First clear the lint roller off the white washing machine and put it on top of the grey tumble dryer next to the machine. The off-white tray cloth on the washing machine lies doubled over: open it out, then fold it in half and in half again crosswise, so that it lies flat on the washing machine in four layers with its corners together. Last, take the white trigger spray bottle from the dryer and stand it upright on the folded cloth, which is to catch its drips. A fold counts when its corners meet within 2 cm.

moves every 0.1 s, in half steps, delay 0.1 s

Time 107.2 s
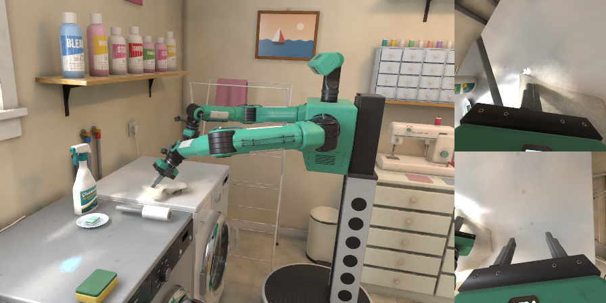C516 R451622666480598505523500597064e533578723 L417648614439579487566559547000e498576545

L509484505
L517474508
L523464512
L524460514
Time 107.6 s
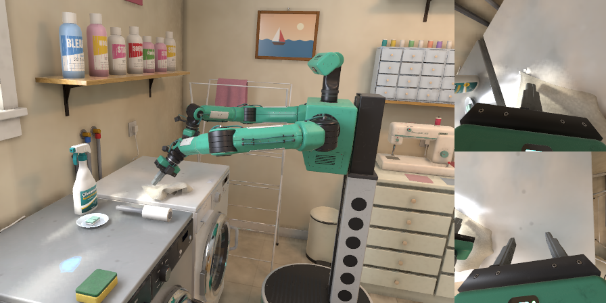C516 R451622666480598505523500597064e533578723 L419645615439579487566559547000e498575544

L515474508
hold
R502498500
hold
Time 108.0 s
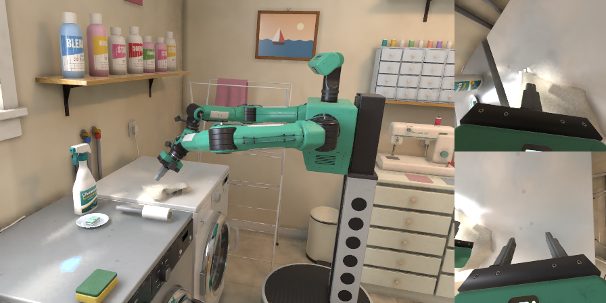C516 R451622666480598505523500597064e533578723 L421640616439579487566559547000e498572543

hold
hold
L498496496509500489512
L493496491515500476524
L490496485519500474500
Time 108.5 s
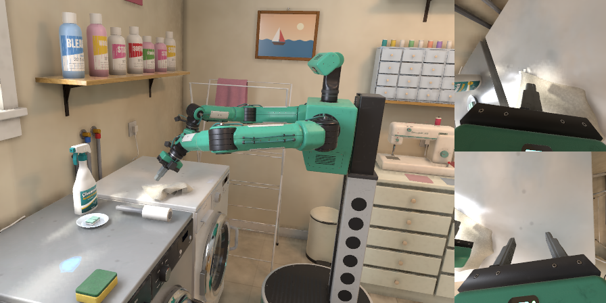C516 R451622666480598505523500597064e533578723 L421640616442581489568555549000e498572543

L491496489521500474515
L491494489521500474500
L491494489519500474512e499506506
L493494489517500474500
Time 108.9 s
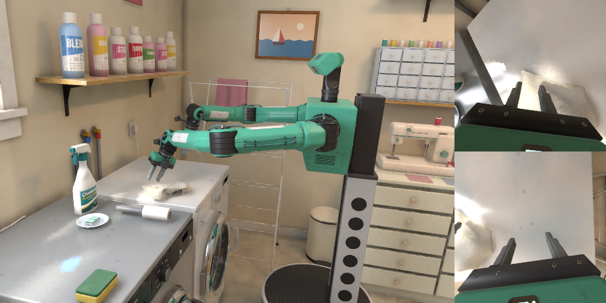C516 R451622666480598505523500597064e533578723 L418640613461592502577532555036e499574540

L493492489519500474511
L493494489519500474500
L493494491518500478500
L498494496511500487500
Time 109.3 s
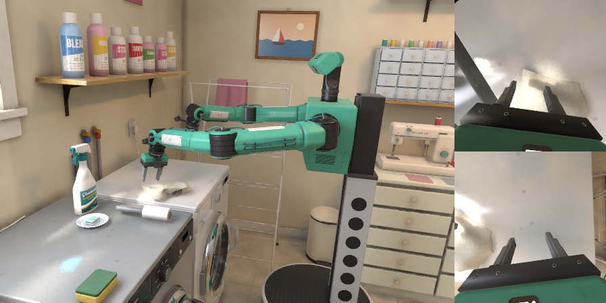C516 R451622666480598505523500597064e533578723 L416639610480597516581507558059e498576541

hold
L504496502500500500500
hold
L502502500
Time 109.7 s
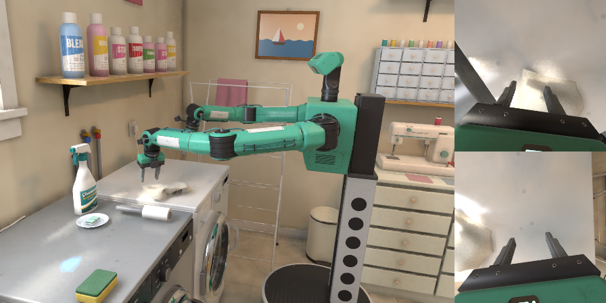C516 R451622666480598505523500597064e533578723 L415639610486597521582499558059e498577542

L496520502
L492536505500500498500
L494540505
L498534504500500498500
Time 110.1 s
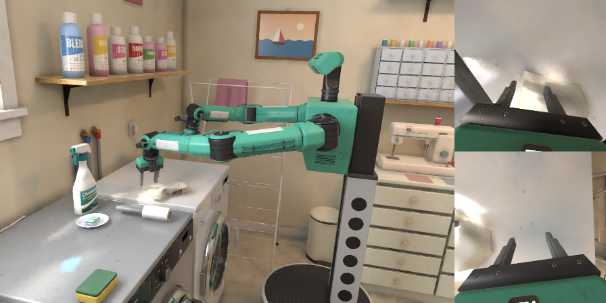C516 R451622666480598505523500597064e533578723 L414644610487597521582498558059e498579545

L500528500
L502524500
L504514502
hold
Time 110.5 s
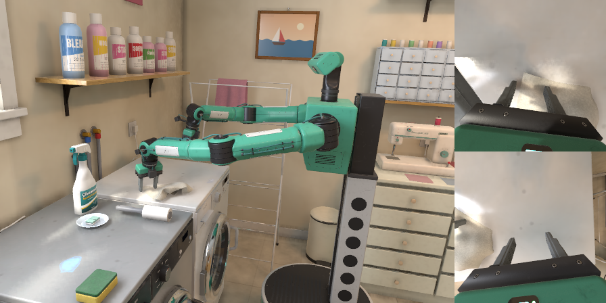C516 R451622666480598505523500597064e533578723 L413650610488597521582498558059e498583548

hold
hold
L509504505498500502488
L513502509498500502476
L513502507
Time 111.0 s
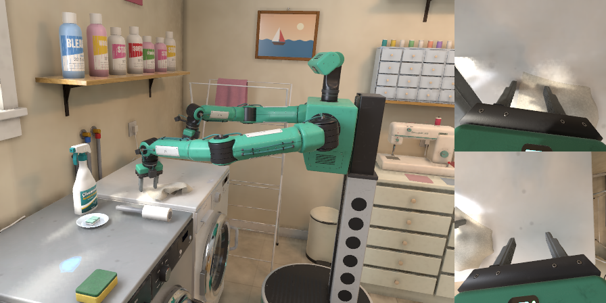C516 R451622666480598505523500597064e533578723 L414650611488597521582498558049e498584547

L513504507498500502490
L515502508
L515502508498500500490e498496504
L515502508498500500490
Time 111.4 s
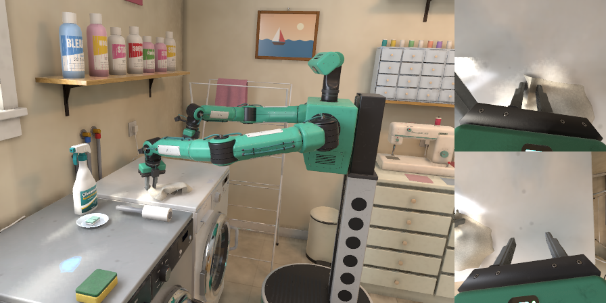C516 R451622666480598505523500597064e533578723 L416650612487597520582499558025e498583546

L513500509500500502493
L515500508500500502493
L515498506
L511498505498500500495
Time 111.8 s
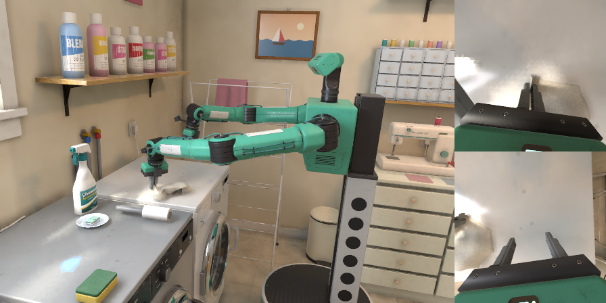C516 R451622666480598505523500597064e533579723 L418650614486597520582500558005e498582544

L504496504
L502494502
L502488502
L504472500
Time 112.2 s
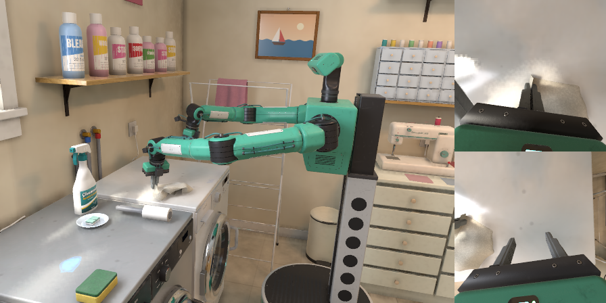C516 R451622666480598505523500597064e533579723 L419650615486597519582501558003e498582544

L504456500
L502444502
L502438502
L502440502e498472504
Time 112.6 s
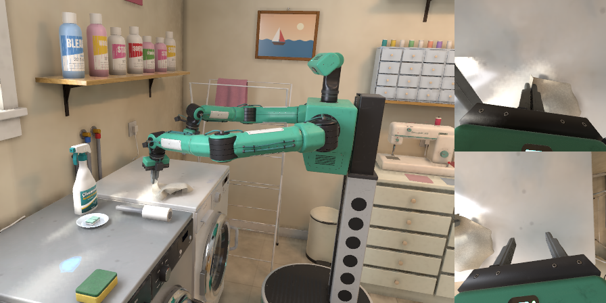C516 R451622666480598505523500597064e533579723 L419642615486597519582501558003e498578543

L504450500e498476504
L502470502e497490510
L502490502e499502510
Le497502510
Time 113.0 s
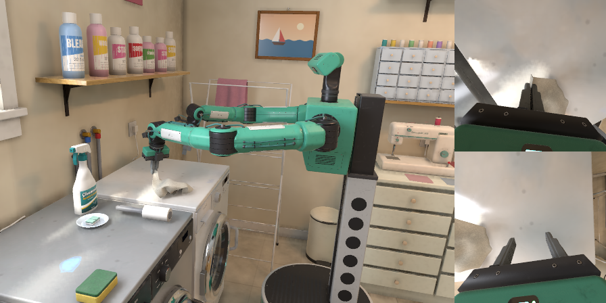C516 R451622666480598505523500597064e533578723 L419632615486597519582501558003e498573542

hold
hold
hold
hold
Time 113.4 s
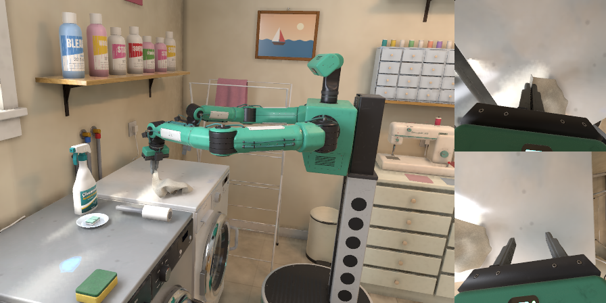C516 R451622666480598505523500597064e533579723 L419632615486597519582501558003e498573542

L504500500
hold
hold
hold
